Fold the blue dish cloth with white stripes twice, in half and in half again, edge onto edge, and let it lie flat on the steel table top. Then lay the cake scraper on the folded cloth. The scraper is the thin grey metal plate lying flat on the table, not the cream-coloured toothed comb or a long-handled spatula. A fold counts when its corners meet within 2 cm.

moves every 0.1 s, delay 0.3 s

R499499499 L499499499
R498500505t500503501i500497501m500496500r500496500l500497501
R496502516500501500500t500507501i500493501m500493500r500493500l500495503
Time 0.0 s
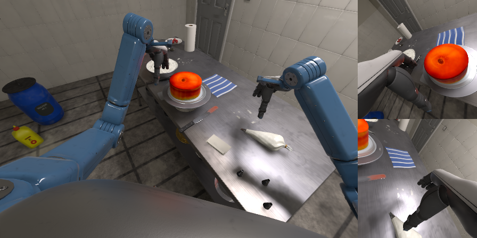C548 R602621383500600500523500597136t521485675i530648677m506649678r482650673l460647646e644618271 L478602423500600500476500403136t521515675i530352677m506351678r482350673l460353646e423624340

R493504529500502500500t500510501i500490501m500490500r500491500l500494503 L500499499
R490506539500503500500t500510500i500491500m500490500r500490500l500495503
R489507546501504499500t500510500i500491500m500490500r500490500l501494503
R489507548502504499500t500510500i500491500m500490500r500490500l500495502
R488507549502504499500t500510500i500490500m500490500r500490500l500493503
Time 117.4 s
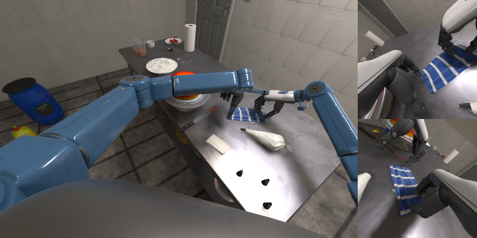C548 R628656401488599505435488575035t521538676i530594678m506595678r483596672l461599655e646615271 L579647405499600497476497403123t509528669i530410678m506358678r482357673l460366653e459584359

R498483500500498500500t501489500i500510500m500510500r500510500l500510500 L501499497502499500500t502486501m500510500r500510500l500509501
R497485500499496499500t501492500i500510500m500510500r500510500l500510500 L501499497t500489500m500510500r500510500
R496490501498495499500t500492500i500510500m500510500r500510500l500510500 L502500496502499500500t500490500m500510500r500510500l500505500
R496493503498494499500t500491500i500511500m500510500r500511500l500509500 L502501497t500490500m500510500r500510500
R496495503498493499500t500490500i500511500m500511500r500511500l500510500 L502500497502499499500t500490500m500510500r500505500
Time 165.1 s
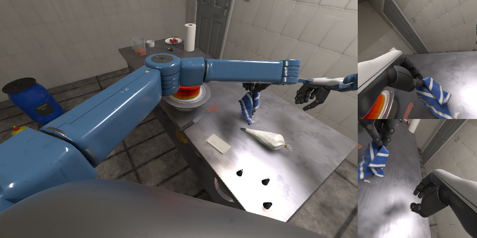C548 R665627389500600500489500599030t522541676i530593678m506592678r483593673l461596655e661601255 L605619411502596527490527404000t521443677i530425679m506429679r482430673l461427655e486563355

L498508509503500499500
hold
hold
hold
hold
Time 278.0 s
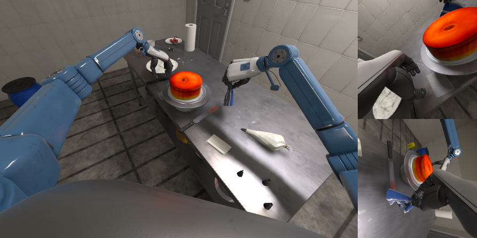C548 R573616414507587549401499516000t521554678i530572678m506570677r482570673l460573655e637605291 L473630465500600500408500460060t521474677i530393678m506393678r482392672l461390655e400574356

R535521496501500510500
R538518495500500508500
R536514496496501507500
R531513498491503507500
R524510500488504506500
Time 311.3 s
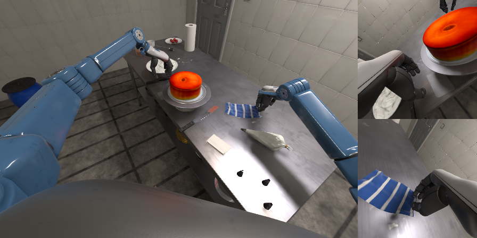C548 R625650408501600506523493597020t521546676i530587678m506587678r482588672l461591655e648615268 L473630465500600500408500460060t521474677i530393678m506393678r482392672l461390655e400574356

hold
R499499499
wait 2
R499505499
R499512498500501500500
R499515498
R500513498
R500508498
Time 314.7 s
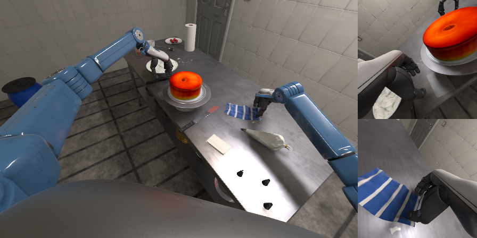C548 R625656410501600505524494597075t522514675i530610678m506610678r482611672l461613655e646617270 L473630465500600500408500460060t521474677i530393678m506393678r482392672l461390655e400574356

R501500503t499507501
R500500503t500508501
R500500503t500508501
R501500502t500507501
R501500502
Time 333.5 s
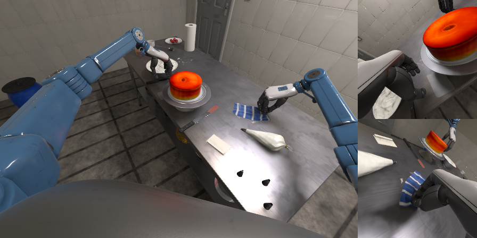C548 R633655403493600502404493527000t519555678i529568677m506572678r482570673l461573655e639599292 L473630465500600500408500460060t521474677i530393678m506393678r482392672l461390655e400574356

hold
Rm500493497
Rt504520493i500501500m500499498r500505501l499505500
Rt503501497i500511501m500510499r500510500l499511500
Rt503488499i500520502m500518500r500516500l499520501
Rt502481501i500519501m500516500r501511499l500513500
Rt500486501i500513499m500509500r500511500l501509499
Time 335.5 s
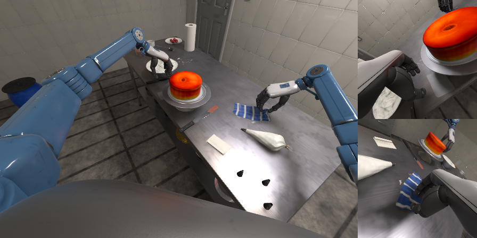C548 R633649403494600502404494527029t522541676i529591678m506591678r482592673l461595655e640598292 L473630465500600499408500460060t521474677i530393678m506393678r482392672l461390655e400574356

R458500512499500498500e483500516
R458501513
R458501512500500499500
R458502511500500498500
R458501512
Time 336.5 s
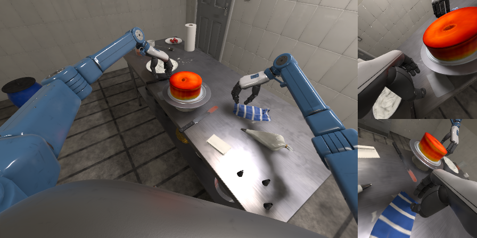C548 R596644416500600499404500527029t522541676i529591678m506591678r482592673l461595655e628598303 L473630465500600500408500460060t521474677i530393678m506393678r482392672l461390655e400574356

hold
hold
R507506496500502500500
R514513495500503500500
R518518493500504501500
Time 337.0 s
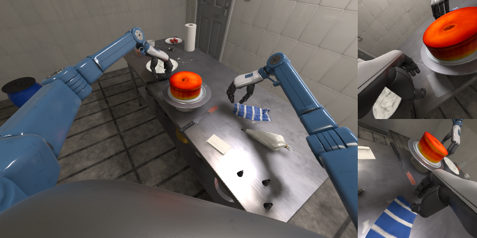C548 R591645417500600500404500527029t522541676i529591678m506591678r482592673l461595655e625599305 L473630465500600500408500460060t521474677i530393678m506393678r482392672l461390655e400574356

R516518494500503501500
R512518495500502500500
R507516497
R502509498
R500502499501500500500
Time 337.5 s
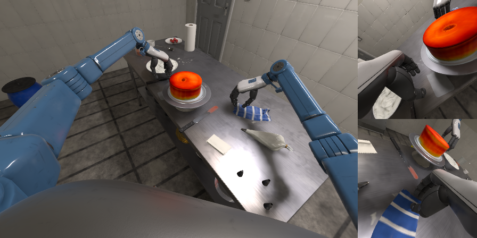C548 R598652415500600500405500532029t522541676i529591678m506591678r482592673l461595655e627602301 L473630465500600500408500460060t521474677i530393678m506393678r482392672l461390655e400574356

hold
hold
hold
hold
hold
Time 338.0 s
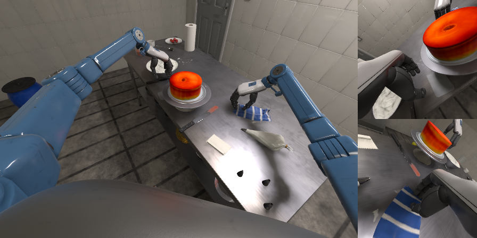C548 R599656415500600500405500532029t522541676i529591678m506591678r482592673l461595655e627604300 L473630465500600500408500460060t521474677i530393678m506393678r482392672l461390655e400574356

R500501498i501500500
R500502498
R500502498
R500503498t500502500i500499500r500497500l500497500
Rt500506499i499498500m500499500r500495500l500495500
Rt501509498i499496499m500498499l500495500
R501503498r500497500
Rt500502500i500499500m500499500l500498500
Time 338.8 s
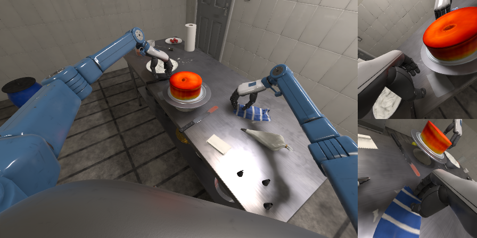C548 R599657415499600500405499532028t522542676i530590678m506591678r482591673l461594655e627604300 L473630465500600500408500460060t521474677i530393678m506393678r482392672l461390655e400574356

Rt499498501i500501501
Rt499496501r500499500
Rr500498500l500499500
Rt500498501
Rt500498501l500499500
Rt500503499i500499500m500499500
Rt501512497i500495499m500496500
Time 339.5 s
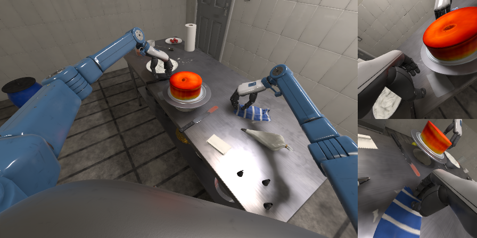C548 R599657415499600500405499532020t522546676i529586677m506589677r482584673l461587655e627604300 L473630465500600500408500460060t521474677i530393678m506393678r482392672l461390655e400574356

Rt502520494i500491498m500494499
Rt502518494i500491497m500495498r500499500l500499500
R501502498t501512496i500493498m500496499r500497500l500497500
hold
Ri500493498m500498500
Rt501510497i500492498m500498500r500498500l500498500
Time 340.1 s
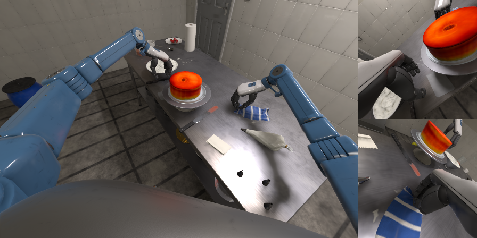C548 R599657415499600500405499532000t523561672i529580676m506582675r482583673l461586655e627604300 L473630465500600500408500460060t521474677i530393678m506393678r482392672l461390655e400574356

Rm500498500
Rt501511496i499491497m500497499r500498500l500498500
Ri499490497r500498500l500498500
Rt501511496m500498500
R500498498m500498500
R500495498t502512496i499490497m500498500r500499500l500499500
R500492498t502513495i499489496m500497499
R501485498i499488496r500498500l500498500
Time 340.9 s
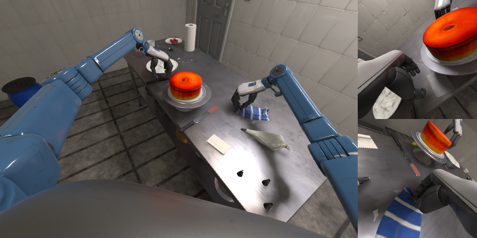C548 R599657415499600500405499532000t522562673i530580677m506578676r482578673l461581655e627604300 L473630465500600500408500460060t521474677i530393678m506393678r482392672l461390655e400574356

R502480498500500499500
R504475498
R506473498t502514495
R508472497
R508472497
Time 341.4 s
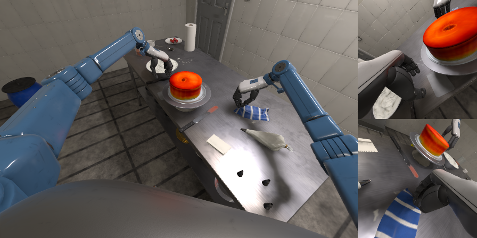C548 R600650415501600500405501532000t522562673i530580677m506577676r482576673l461579655e628603300 L473630465500600500408500460060t521474677i530393678m506393678r482392672l461390655e400574356

R507474497i499487496m500497500r500499500
R506478497l500499500
R503487497t502515494
R501494499i499486495m501497499r500499500l500498500
Rt502516494
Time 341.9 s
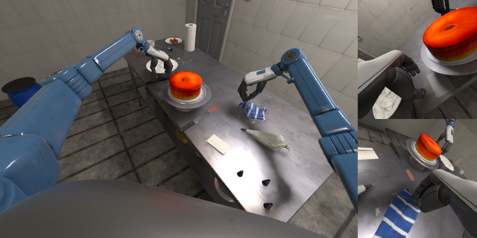C548 R603637414501600500405500532000t522562674i530580678m506576676r482575673l461579655e631597301 L473630465500600499408500460060t521474677i530393678m506393678r482392672l461390655e400574356

Rr500499500
Rm500496498
Rr500499500
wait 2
R498489498
R495478497
R492468496
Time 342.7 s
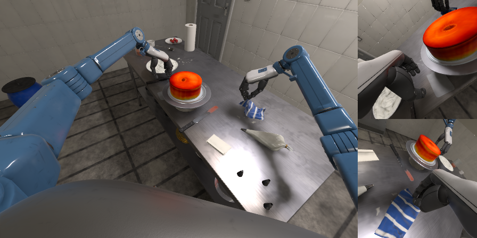C548 R604635414501600500405501532000t522562674i529580678m506576677r482573673l460576655e632596301 L473630465500600500408500460060t521474677i530393678m506393678r482392672l461390655e400574356

R491466495
R490464496500500501500e498484509
R490465497
R486468499
R480473501
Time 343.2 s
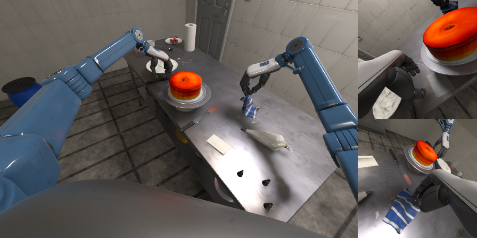C548 R601624413501600500405501532000t522562674i529580678m506576677r482573673l460576655e633593302 L473630465500600499408500460060t521474677i530393678m506393678r482392672l461390655e400574356

R474480504
R472486507
R471489508
R472491508
R475493507
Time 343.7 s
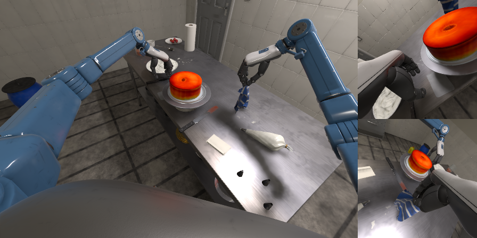C548 R592609414500600500405500532000t522562674i529580678m506576677r482573673l460576655e631587306 L473630465500600499408500460060t521474677i530393678m506393678r482392672l461390655e400574356

R480493505
R489495502
R497498500
hold
hold
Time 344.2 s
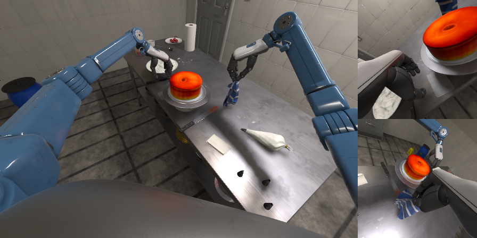C548 R578605418500600499405500532000t522562674i529580678m506576677r482573673l460576655e623584312 L473630465500600499408500460060t521474677i530393678m506393678r482392672l461390655e400574356

hold
hold
hold
hold
hold
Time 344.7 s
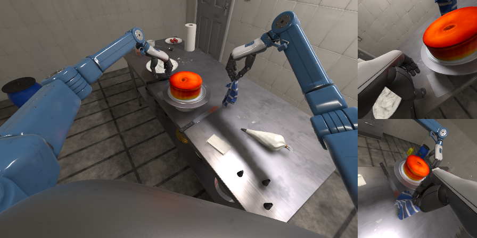C548 R577605419500600500405500532000t522562674i529580678m506576677r482573673l460576655e622584313 L473630465500600500408500460060t521474677i530393678m506393678r482392672l461390655e400574356

hold
hold
hold
hold
hold
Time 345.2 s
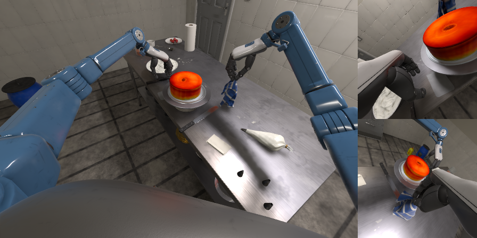C548 R577605419500600500405500532000t522562674i529580678m506576677r482573673l460576655e623584313 L473630465500600500408500460060t521474677i530393678m506393678r482392672l461390655e400574356

hold
hold
hold
hold
hold
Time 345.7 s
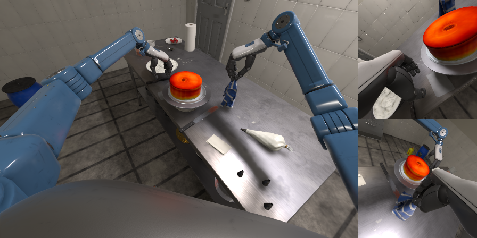C548 R577605419500600500405500532000t522562674i529580678m506576677r482573673l460576655e623584313 L473630465500600500408500460060t521474677i530393678m506393678r482392672l461390655e400574356

hold
hold
hold
hold
hold
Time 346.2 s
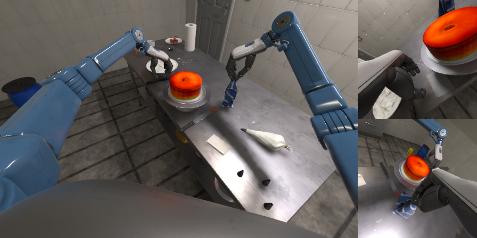C548 R577605419500600500405500532000t522562674i529580678m506576677r482573673l460576655e623584313 L473630465500600500408500460060t521474677i530393678m506393678r482392672l461390655e400574356

hold
hold
R508505496
R515512493
R522518491
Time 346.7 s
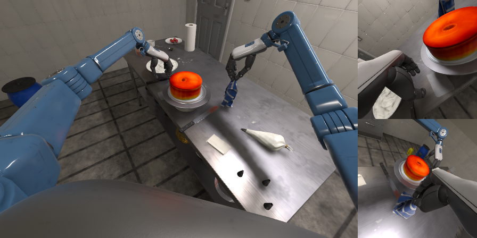C548 R577605419500600500405500532000t522562674i529580678m506576677r482573673l460576655e623584313 L473630465500600500408500460060t521474677i530393678m506393678r482392672l461390655e400574356

R524518491501500501500
R526519490
R528519489e512505490
R529520488
R530519489
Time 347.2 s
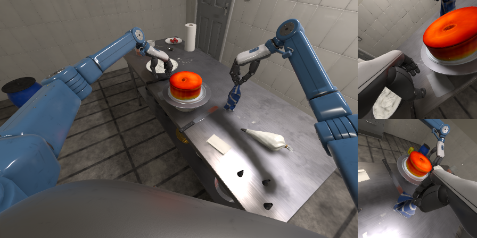C548 R585612416500600500405500532000t522562674i529580678m506576677r482573673l460576655e627589308 L473630465500600500408500460060t521474677i530393678m506393678r482392672l461390655e400574356

R528520489
R527522490
R526522490
R525522490
R523522491
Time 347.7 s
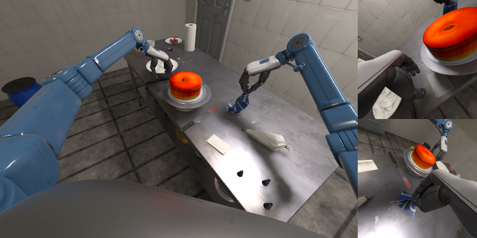C548 R600622411499600501405499532000t522562674i529580678m506576677r482573673l460576655e634593300 L473630465500600500408500460060t521474677i530393678m506393678r482392672l461390655e400574356

R523522491499500499500
R521521491
R520518492
R518516493
R515514493
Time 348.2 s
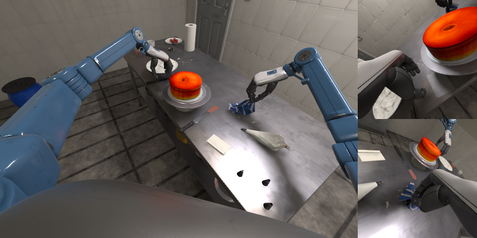C548 R613635407499600500405499532000t522562674i529580678m506576677r482573673l460576655e638598294 L473630465500600500408500460060t521474677i530393678m506393678r482392672l461390655e400575356

R508508495
hold
hold
R499498499
hold
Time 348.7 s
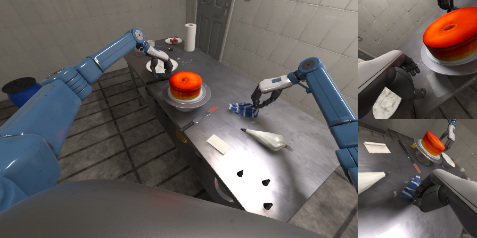C548 R621643404500600500405500532000t522562674i529580678m506576677r482573673l460576655e640600291 L473630465500600500408500460060t521474677i530393678m506393678r482392672l461390655e400575356

hold
R499498500
hold
hold
hold
hold
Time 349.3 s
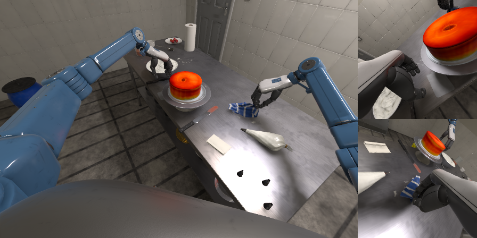C548 R621643404500600500405500532000t522562674i529580678m506576677r482573673l460576655e640600291 L473630465500600500408500460060t521474677i530393678m506393678r482392672l461390655e400574356

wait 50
R505503497 L502487497t500499500l500502500
R511508494 L505474495t500496500i500503500m500504500r500504500l500505500
R515510493 L508459494t500492500i500507500m500507500r500507500l500508500
R515510493501500500500 L511452492t500490500i500510500m500510500r500510500l500510500
R513510494 L514448490t500489500i500510500m500510500r500510500l500505500e508476506
